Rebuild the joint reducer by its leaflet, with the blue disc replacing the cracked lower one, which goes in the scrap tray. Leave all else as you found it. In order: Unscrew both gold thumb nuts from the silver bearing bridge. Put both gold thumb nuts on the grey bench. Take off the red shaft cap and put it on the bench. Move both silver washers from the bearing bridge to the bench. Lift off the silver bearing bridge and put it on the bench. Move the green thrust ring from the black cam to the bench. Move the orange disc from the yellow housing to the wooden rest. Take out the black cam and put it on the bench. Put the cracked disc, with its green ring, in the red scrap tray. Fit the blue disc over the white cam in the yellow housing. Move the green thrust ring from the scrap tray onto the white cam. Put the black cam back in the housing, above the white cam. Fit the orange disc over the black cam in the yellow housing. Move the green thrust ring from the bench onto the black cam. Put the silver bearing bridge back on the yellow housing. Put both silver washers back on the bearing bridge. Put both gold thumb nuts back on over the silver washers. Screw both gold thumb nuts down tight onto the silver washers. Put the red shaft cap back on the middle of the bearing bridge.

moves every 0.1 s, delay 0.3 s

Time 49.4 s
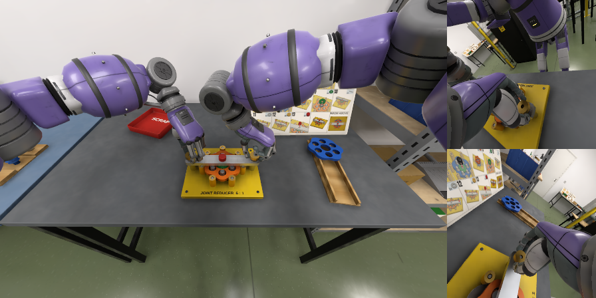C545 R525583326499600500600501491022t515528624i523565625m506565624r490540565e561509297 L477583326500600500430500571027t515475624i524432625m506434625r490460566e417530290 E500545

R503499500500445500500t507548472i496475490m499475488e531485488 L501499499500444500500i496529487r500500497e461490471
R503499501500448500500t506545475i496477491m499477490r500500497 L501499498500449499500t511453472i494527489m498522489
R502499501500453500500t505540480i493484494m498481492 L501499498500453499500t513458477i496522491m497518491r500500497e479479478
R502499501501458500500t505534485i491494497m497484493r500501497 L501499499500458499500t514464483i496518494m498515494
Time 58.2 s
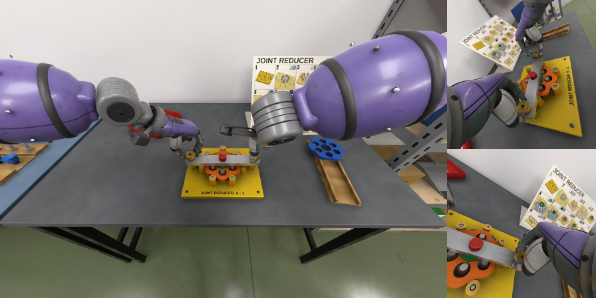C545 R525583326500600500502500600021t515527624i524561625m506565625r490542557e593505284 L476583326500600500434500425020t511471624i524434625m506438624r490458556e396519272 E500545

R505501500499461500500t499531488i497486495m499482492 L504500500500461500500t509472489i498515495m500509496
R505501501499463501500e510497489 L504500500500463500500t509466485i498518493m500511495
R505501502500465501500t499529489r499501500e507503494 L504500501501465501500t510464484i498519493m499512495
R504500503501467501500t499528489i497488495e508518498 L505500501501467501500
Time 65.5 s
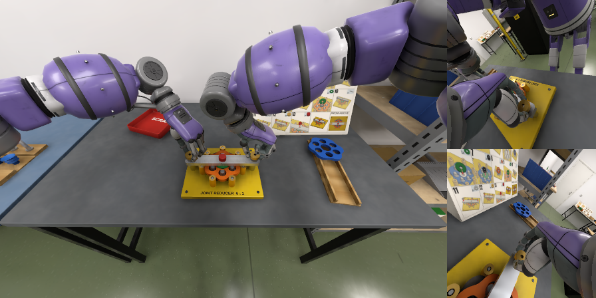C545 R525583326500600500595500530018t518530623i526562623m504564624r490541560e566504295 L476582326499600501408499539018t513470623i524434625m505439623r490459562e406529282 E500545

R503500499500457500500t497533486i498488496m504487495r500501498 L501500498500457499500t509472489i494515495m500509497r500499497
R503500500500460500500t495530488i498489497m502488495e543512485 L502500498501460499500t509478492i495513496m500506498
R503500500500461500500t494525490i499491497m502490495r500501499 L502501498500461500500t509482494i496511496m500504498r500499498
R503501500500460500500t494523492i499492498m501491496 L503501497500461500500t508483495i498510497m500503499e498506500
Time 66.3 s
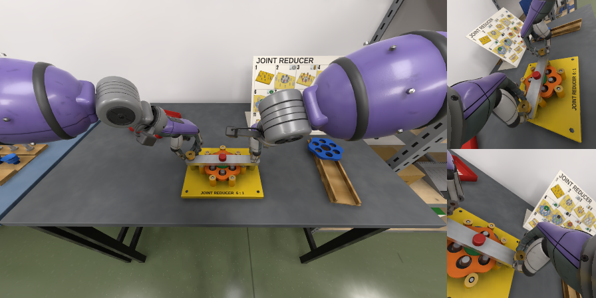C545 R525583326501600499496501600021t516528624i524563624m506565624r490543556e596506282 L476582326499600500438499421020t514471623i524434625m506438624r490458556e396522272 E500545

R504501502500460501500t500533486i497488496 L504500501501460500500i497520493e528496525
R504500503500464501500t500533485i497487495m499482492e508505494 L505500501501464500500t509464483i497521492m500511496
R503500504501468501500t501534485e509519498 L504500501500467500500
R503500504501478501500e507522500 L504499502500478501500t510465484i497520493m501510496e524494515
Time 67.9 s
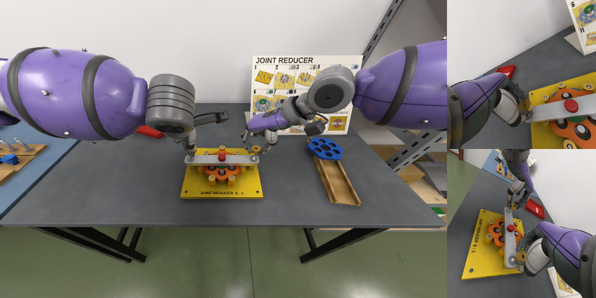C545 R526577326500600500413500549020t511531623i524562624m507568625r490543556e607514275 L476576326500600500535500406019t519470623i524432626m506439623r490457556e412518286 E500545

Rt505526490i498491498m499483493 Lt502483494i497515495
Rt505528489i498491497
Rr500499501 Lt502482494i498516495m500503499
Rt504526490 Lt502479492i498517494m500504498
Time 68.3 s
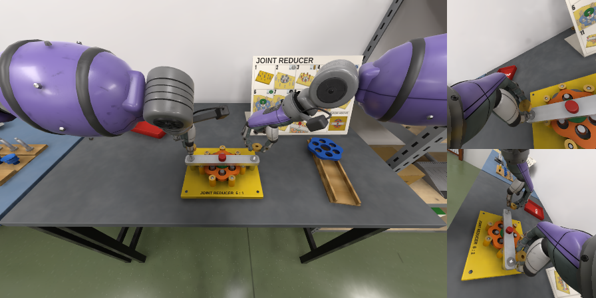C545 R526576326500600500413500549020t513530623i524563624m507567625r490544555e607513275 L477575326499600500535500406020t517470624i524432626m506438624r490457556e412518286 E500545

Lt502477492i498518494m500505498
Li497518494
Lt503477491
L499500500
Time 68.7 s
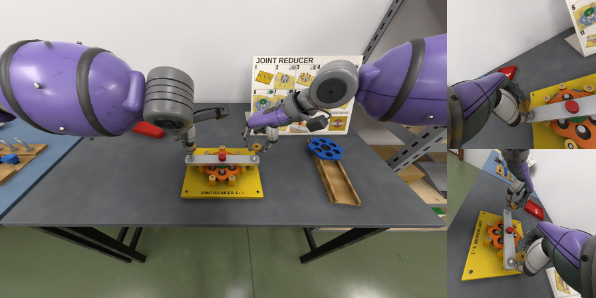C545 R526576326500600500413500549020t514530623i524563624m507567625r490543556e607513275 L477575326499600500535500406019t516470623i524433625m506438624r490457556e412518286 E500545

R503499500500503500500 L497500500500502500500t503478492
R506499499500506500500 L493499500500506500500
R513500499501513500500 L486499499500513500500
R520501500500520500500t505526490m499483492 L479499499500520500500
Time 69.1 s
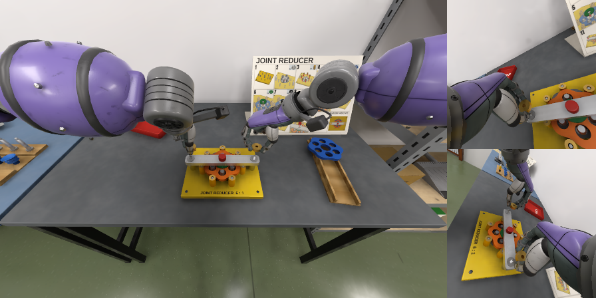C545 R526576326500600500413500549020t514530623i524563624m507567625r490543556e608513274 L476575326499600500534500406019t515469623i524433625m506438624r490457556e411518285 E500545

R525501500500525500500t505528489i498490497m499482492 L474501499500525500500e460504465
R528504499500528500500t506532486i498488496m499480491 L471504499500528499500t503475490i497519493m500506498e458507458
R526511499500527500500t505537483i497485495m499478490e511510487 L472513498500527499500t503472488i497521492m500507497e464512461
R522521500500524500500t505538481i497484494m498478489e508516493 L476523498500524500500t504471488m500508497
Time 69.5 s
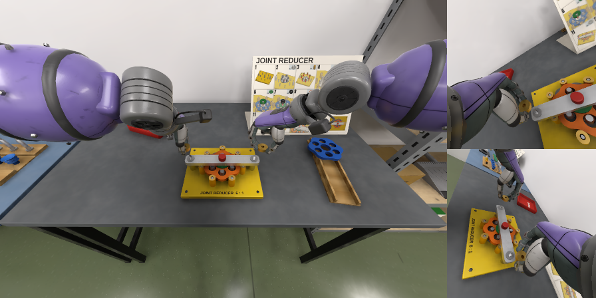C545 R532576326500600500426500568020t515530623i524563624m507567624r490543556e612513268 L470575326499600500512500401019t515470623i524433625m506438624r490457556e399519275 E500545

R518531500500519500500 L481531500500518500500
R513538499500513499500t504537482i498485494 L487534500500512500500i497522492
R508536500500507499500t501531485i499488495m502479490 L493533501500507500500
R504531501t498526489i499490496m503481491r500500499 L496531500
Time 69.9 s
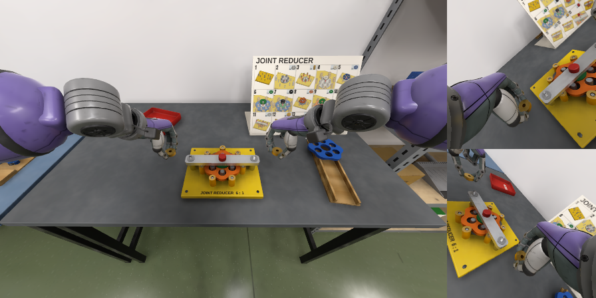C545 R543582326499600500457499590019t516530623i523563624m505566624r490543556e616518264 L459582325499600500475500403019t515469623i524433625m506438624r490457556e387525261 E500545

R501521501t497527488 L499522500t504473489i497520493m500506498
R501514500t495522492i498493498m501484493 L500515500t503480493i498516495m500502499
R500507500 L500508500t502481494
R500504500t495521492i498494498 L500505501e500498501
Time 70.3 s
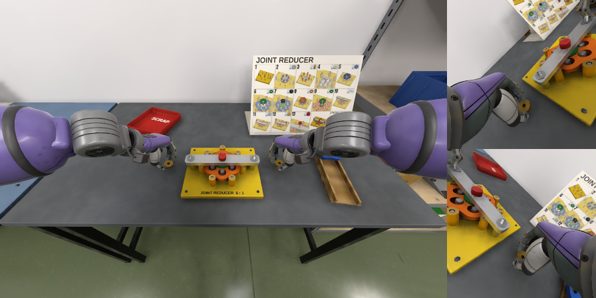C545 R546597326500600500465500594017t520532623i524562624m505566624r490543555e616524266 L456596325499600500467500406019t515469623i524433625m506439624r490457556e387531260 E500545

Ri499495499m500485494
Rt499522492i499496499 L500500500
Rt501524491m499483493 Lt504480493
Ri499495498m499482492
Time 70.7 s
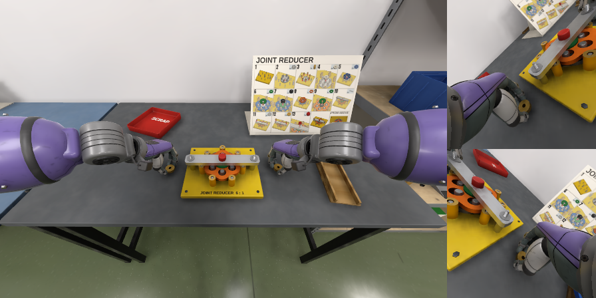C545 R546599326500600500465500594019t515530624i523561624m506567624r490543555e616525267 L456599325500600500467500406020t514470624i524433625m506438624r490457556e387531261 E500545

R500500500t501520493i499496498m500484493 Lt504483494i497514496
Rt500508498i500498500m500493498 Lt501493498i499506498m500501499
Rt500499500i500501500m501500500 Lt500501500i501500500m500499500
Rt500499500i500501500m500501500 Li501499500
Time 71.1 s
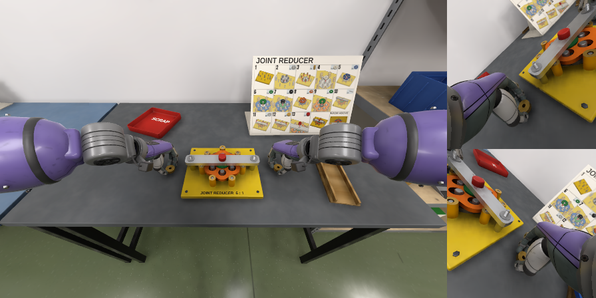C545 R546600326500600500465500594019t514531623i523561624m506568625r490543555e616525267 L456599325500600500467500406020t514470623i524433625m506438624r490457556e387531261 E500545

Rt500499500i500502500m500502500 Lt500501500i500498500m500498500
Rt500499500i500503501m500502500 Lt500502500i499498500m500497500
Rt500496500i500505501m500504500r500500501 Lt500505500i499496500m500495500r500500501
Rt500488500i500512501m500510500r500498505 Lt500511500i499491500m500489501r500502505
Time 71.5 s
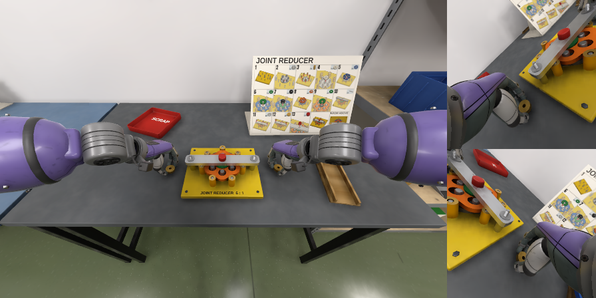C545 R546600326500600500465500594023t514528624i523562624m507569625r490543555e616525267 L456599325500600500467500406023t514472624i525431625m506436624r490457556e387531261 E500545

Rt501487500i500514500m500511500r500497506 Lt501513501i500489500m500487501r500503506
Ri500511500m500507500r500497507 Li500493500m501489501r500502507
Ri500506500m500501500r500499506 Lr500501505
Rm500499500 Lr500500504
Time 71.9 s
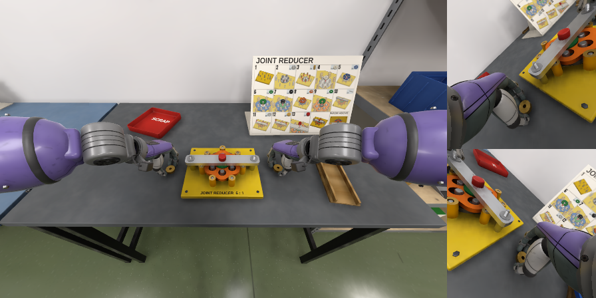C545 R546600326500600500465500594038t514521624i523571625m506577625r490542558e616525267 L456599325500600500467500406038t514479624i524424626m506428625r490458558e387531261 E500545

Rr500501503
Rt500499501
Lr500500501
hold
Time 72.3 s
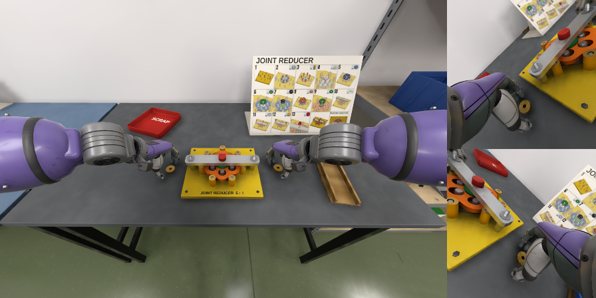C545 R546600326500600500465500594051t515514624i523579625m506580625r490540565e616525267 L456599325500600500467500406052t515486625i524419626m507420625r490460565e387531261 E500545

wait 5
R500498500 L500498500
R500496500 L500497500
R500495500 L500495500
R500494500 L500493500
R500485500 L500486501
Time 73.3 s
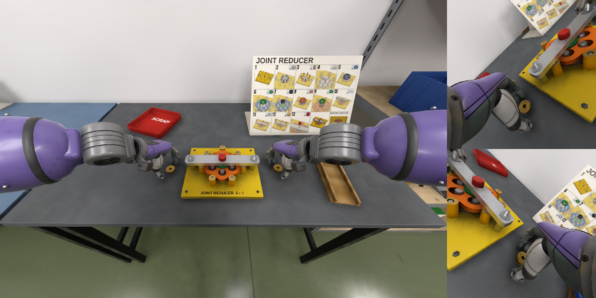C545 R546599326500600500465500594052t515513625i523579625m506580625r490540566e616525267 L456599325500600500467500406052t515487625i524419626m507420625r490460566e387531261 E500545

R500476500e502488495 L500478501e499496498
R500475499e502487495 L499476500e497489496
R500480499e501490496 L499479499
R500488501 L500487500
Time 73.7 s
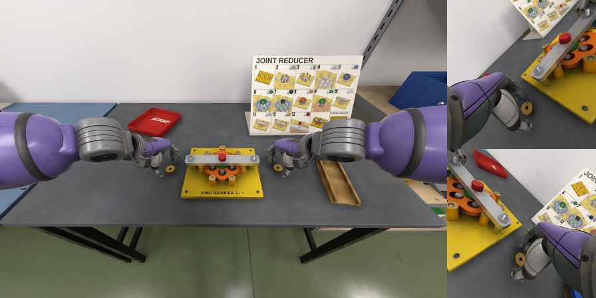C545 R546594326500600500465500594052t515513625i523579625m506580625r490540566e616522265 L456594325500600500467500406052t515487625i524419626m507420625r490460566e386529260 E500545

hold
hold
hold
hold
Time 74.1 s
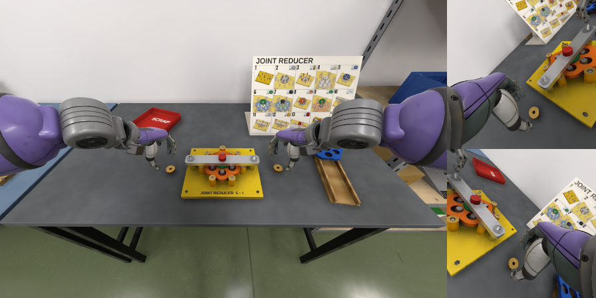C545 R546587326500600500465500594052t515513625i523579625m506580625r490540566e617520264 L455587325500600500467500406052t515487625i524419626m507420625r490460566e386526259 E500545

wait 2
R500494499 L503494500t500497500i500504500m500503500
R501486499 L507487500t501492499r500500499
R507479500 L517479500500502500500t500498500i500502500m500502500r500499500
R515477500 L528476500500503500500t500493499i499504499m500504499r500500499
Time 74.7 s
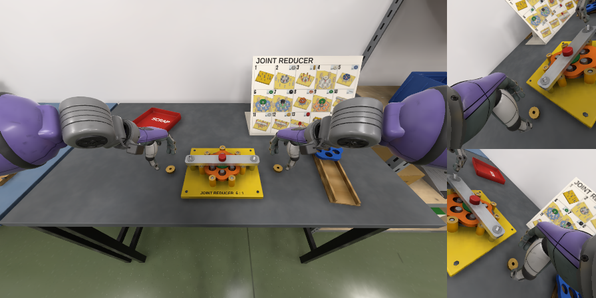C545 R546587326500600500465500594052t515513625i523579625m506580625r490540566e617519264 L455587325500600500467500406052t515486625i524419626m507420625r490460566e386526259 E500545

R524478501 L540478501500504500500t500502500i500501500m500501500r500500501
R528483501 L549485501500505500500
R524490501 L555491501500506500500e534490537
R516496500 L557495500500507500500i500499500e538489536
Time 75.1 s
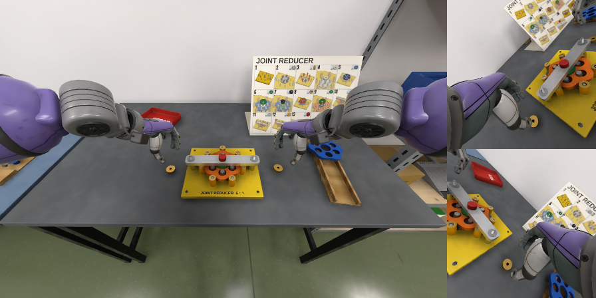C545 R550578326500600500465500594052t515513625i523579625m506580625r490540566e620518258 L464578325500600500464500407041t515480624i523424625m506424625r490460566e392522267 E500545

R508499500500500500500 L555496500500507499500e541493533
L550496500500505499500e537494527
R500500500 L535498500500503500500
L521498500501503500500
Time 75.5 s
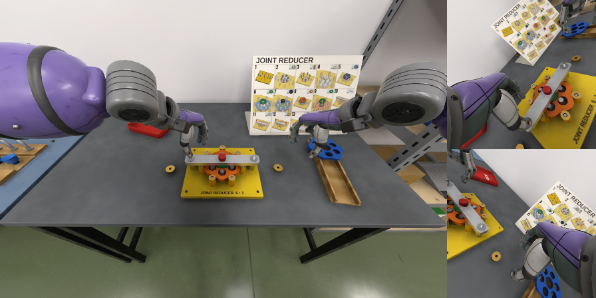C545 R559574327500600500465500594052t515513625i523579625m506580625r490540566e623520252 L488574326499600500456500410045t515483624i524423625m506424625r490460567e407517282 E500545

L509499500
hold
hold
L500500500
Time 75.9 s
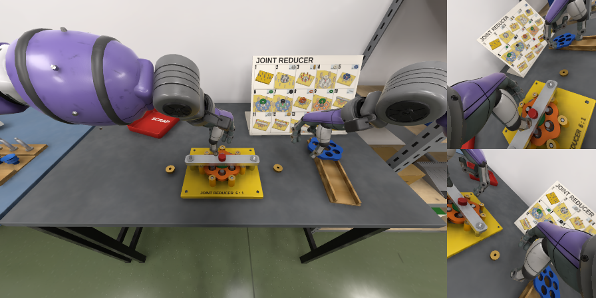C545 R559574327500600500465500594052t515513625i523579625m506580625r490540566e623520252 L501573326500600500451500413045t515483624i524423625m506424625r490460567e416516288 E500545

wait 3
L499506499
L499512499
L499517499
L499520498
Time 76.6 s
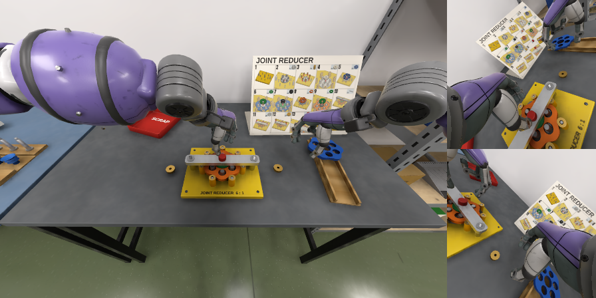C545 R559574327500600500465500594052t515513625i523579625m506580625r490540566e623520252 L501573326500600501451501413045t515483624i524423625m506424625r490460567e415517288 E500545

L499518499
L499513500
L500508500
L500505500
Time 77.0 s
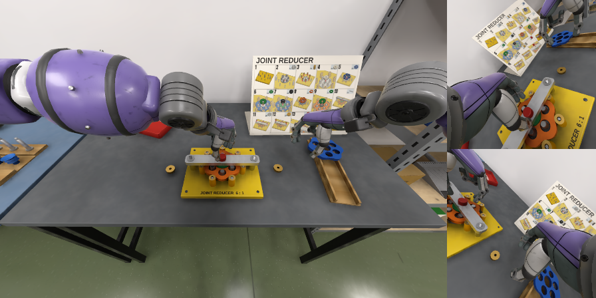C545 R559574327500600500465500594052t515513625i523579625m506580625r490540566e623520252 L501581325500600500451500413045t515483624i524423625m506424625r490460567e415522288 E500545

hold
hold
hold
Lt500494500i500506500m500505500
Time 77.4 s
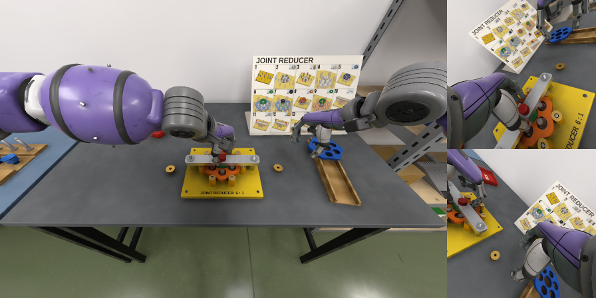C545 R559574327500600500465500594052t515513625i523579625m506580625r490540566e623520252 L501584326500600501451500413045t515483624i524423625m506424625r490460567e415523289 E500545

Lt500489500i500511500m500511500
Lt500488500i500512500m500512500
Lt500489500i500511500m500511500
Lt500497500i500506500m500505500
Li500501500m500501500r500500499
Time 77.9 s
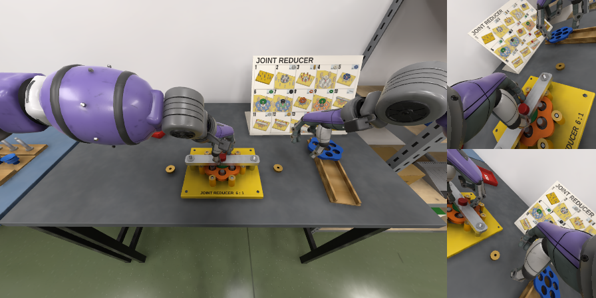C545 R559574327500600500465500594052t515513625i523579625m506580625r490540566e623520252 L501584326500600501451500413023t515473624i524434626m506435625r490460567e415523289 E500545

Lt501490496i499504498m499504497r500500498
Lt502479492i498509496m499509495r500500497
Lt502474490i498511495m499512494r500500497
Lt502476491i498510496r500500497
Lt502475491i498511496m500512495r500500497
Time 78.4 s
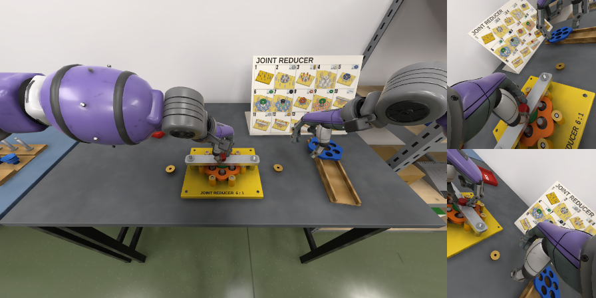C545 R559574327500600500465500594052t515513625i523579625m506580625r490540566e623520252 L501584325500600500451500413017t516470623i523439625m506438624r490460565e415523289 E500545

Lr500500497
Lr500500497
Lr500499497
hold
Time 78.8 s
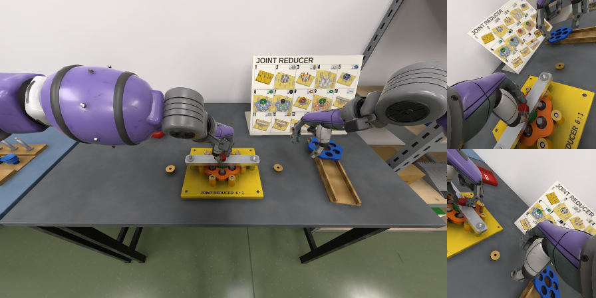C545 R559574327500600500465500594052t515513625i523579625m506580625r490540566e623520252 L501584325500600500451500413016t515469624i523439624m506438624r490460561e415523289 E500545

hold
Lr500499498
L501498500
L501496500
L501495500
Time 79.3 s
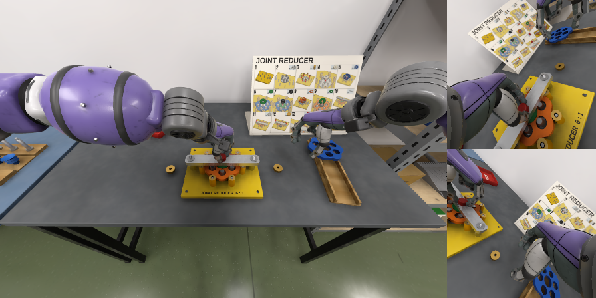C545 R559574327500600500465500594052t515513625i523579625m506580625r490540566e623520252 L501584325500600500451500413016t515469624i523439624m506438624r490458557e415523289 E500545

L500494500e499494499
L500495499e499494499
L500492499e500492499
L499485500
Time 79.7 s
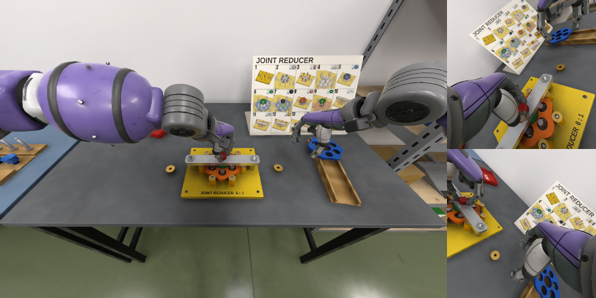C545 R559574327500600500465500594052t515513625i523579625m506580625r490540566e623520252 L501582326500600501451501413016t515469624i523439624m506438624r490458556e415522289 E500545

L499483500
L500485499
L500490500
hold
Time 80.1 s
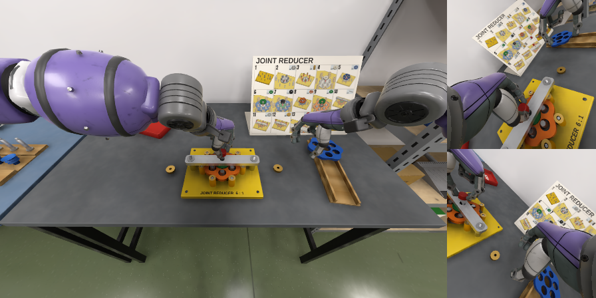C545 R559574327500600500465500594052t515513625i523579625m506580625r490540566e623520252 L501577325500600501451501413016t515469624i523439624m506438624r490458556e415518288 E500545

L500499500
hold
hold
hold
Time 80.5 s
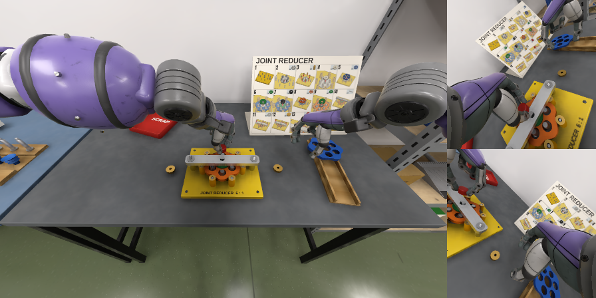C545 R559574327500600500465500594052t515513625i523579625m506580625r490540566e623520252 L501574325500600501451500413016t515469624i523439624m506438624r490458556e415517288 E500545

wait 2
L493500502
L485501503
L469501506
L456501509
L447502510499500499500e462506469
L444504510e464503466
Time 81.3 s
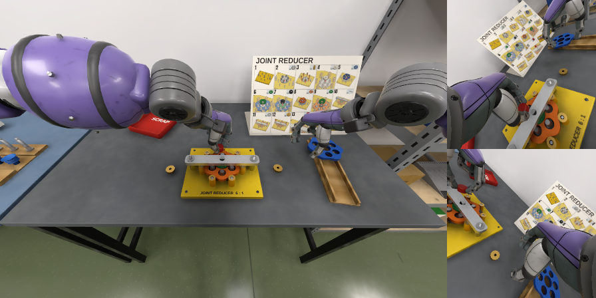C545 R559574327500600500465500594052t515513625i523579625m506580625r490540566e623520252 L496574326500600501451500413016t515469624i523439624m506438624r490458556e409518284 E500545

L443505510t501476491i499511497r500499499
L445508510
L446518510
L447526510500499501500
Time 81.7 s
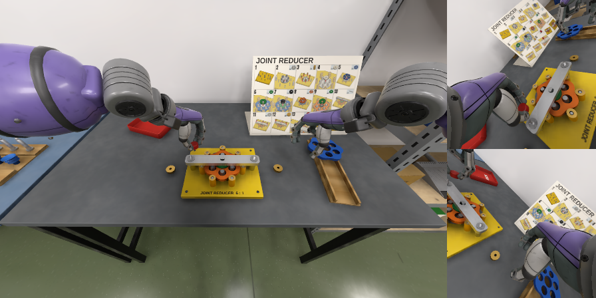C545 R559574327500600500465500594052t515513625i523579625m506580625r490540566e623520252 L474575330501600500451500413016t515469624i523439624m506438624r490458556e394521270 E500545

L456532508
L469534506
L481532503e497509495
L490527501e500505500
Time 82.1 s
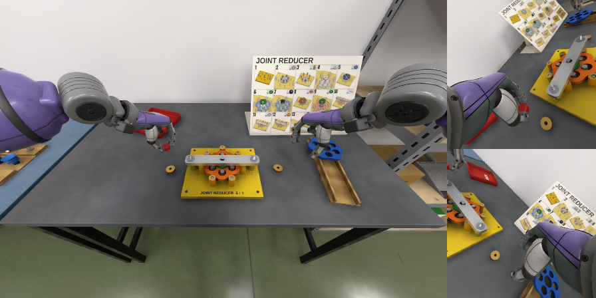C545 R559574327500600500465500594052t515513625i523579625m506580625r490540566e623520252 L451584334500600500451500413015t515469624i524439625m506438625r490457555e386527259 E500545

L496520501
L499513500
L500508500
L500504500
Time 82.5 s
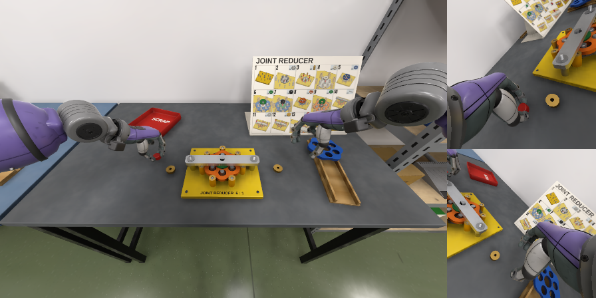C545 R559574327500600500465500594052t515513625i523579625m506580625r490540566e623520252 L443597335500600500451500413015t515469623i524439625m506438625r490457555e386530258 E500545

hold
hold
hold
Lt501487496i499506498m500506497
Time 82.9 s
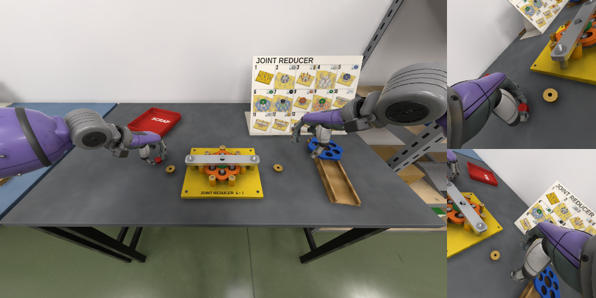C545 R559574327500600500465500594052t515513625i523579625m506580625r490540566e623520252 L443600335500600500452500413015t515469623i524439625m506438625r490457555e386531258 E500545

Lt500499500i500501500m500501500
Lt500501500i500499500m500499500
Lt500501500i500498500m500499500
Lt500501500i500497500m500498500
Lt500502500i500497500m500497500
Lt500509500i500491500m500491500r500502504
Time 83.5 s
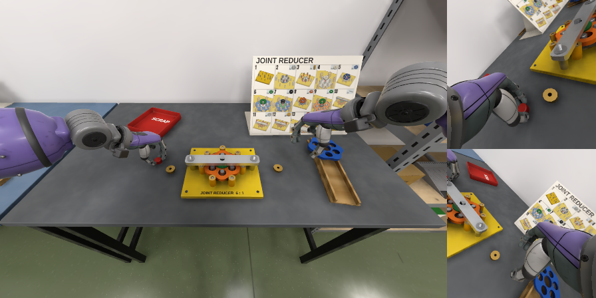C545 R559574327500600500465500594052t515513625i523579625m506580625r490540566e623520252 L443600335500600500452500413019t515471624i524438625m506436625r490457555e386531258 E500545

Lt500511500i500488500m500489500r500501505
Lm500491500r500501505
Li500494500r500501506
Lr500501505
